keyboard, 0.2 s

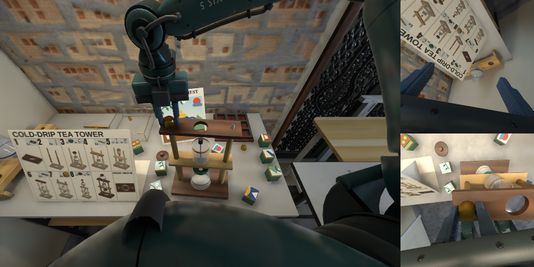R -82 279 298, 0 100 -1, 99 0 11, 29. L -476 238 162, -30 88 36, -77 1 -64, 107. Base. Head -15 48. Camera 653, 0 74 67, 100 0 0

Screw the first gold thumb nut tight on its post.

R> e6 x6
